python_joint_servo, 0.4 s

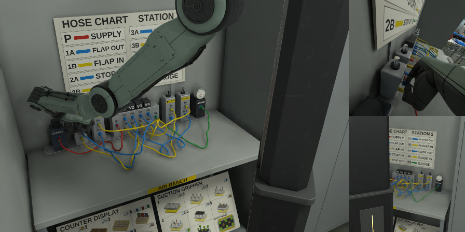R joints 12 41 42 -40 -94 133, 664 -280 87, 20 -23 -95, -75 -67 0, 0, tips 19 44 128, 24 68 132, 8 54 76, -13 52 67. Torso joints 761. Base. Camera -57 642 733, 28 -84 -46, -95 -32 0
arm.servo_j([0.209, 0.722, 0.728, -0.689, -1.637, 2.329])
arm.gripper.move(0.000)
arm.move_thumb(0.019, 0.044, 0.128)
arm.move_index(0.024, 0.068, 0.132)
arm.move_middle(0.008, 0.054, 0.076)
arm.move_ring(-0.013, 0.052, 0.067)
torso.move(0.761)
base.move(0.000, 0.000, 0.000)

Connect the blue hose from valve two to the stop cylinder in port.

arm.servo_j([0.218, 0.818, 0.545, -0.690, -1.557, 2.378])
arm.move_thumb(0.026, 0.070, 0.112)
arm.move_index(0.030, 0.042, 0.112)
arm.move_ring(-0.013, 0.052, 0.068)
